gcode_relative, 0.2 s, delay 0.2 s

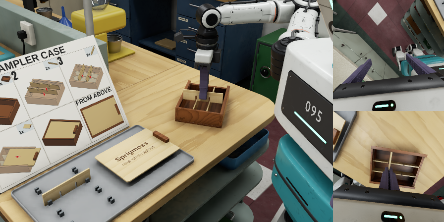R 165 -507 73, -1 1 -100, -47 -88 -1, 3. L 248 278 331, 0 0 -100, 0 -100 0, 128. Base. Camera 526 456 638, -20 -83 -53, -97 23 1

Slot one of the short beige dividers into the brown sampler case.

T1 G91 G1 X-0.4 Y0.3 Z-2.3 A0.0 B0.0 C0.0 S0.0
